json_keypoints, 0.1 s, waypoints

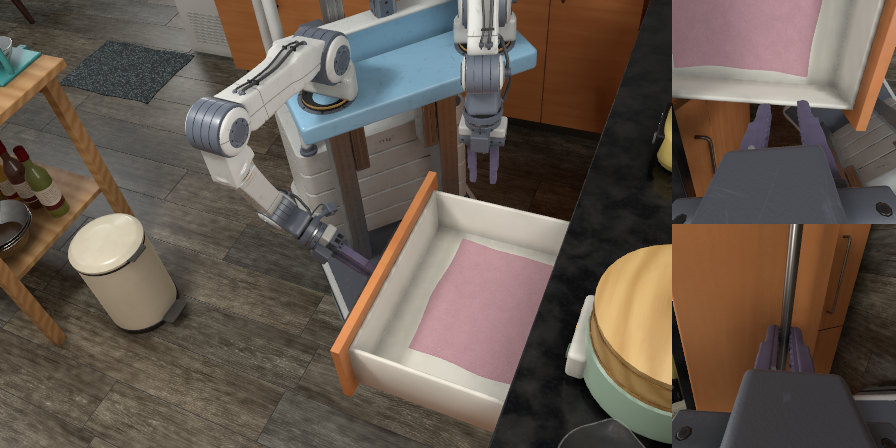R 592 -224 754, 59 60 -54, -38 -38 -84, 10. L 599 24 935, 0 0 -100, -58 -81 0, 26. Camera 1457 -400 1889, -67 9 -74, 31 94 -16
{"right": {"points": [521.7, -296.7, 818.2, 598.1, -218.8, 766.0, 586.8, -230.1, 741.0]}, "left": {"points": [599.1, 23.2, 1055.2, 585.7, 5.0, 935.1, 612.6, 42.6, 935.3]}}

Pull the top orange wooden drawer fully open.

{"right": {"points": [503.5, -315.7, 818.2, 578.1, -240.5, 760.8, 570.4, -248.3, 744.1]}, "left": {"points": [618.1, 0.4, 1052.5, 601.5, -16.4, 932.6, 633.9, 16.5, 932.4]}}
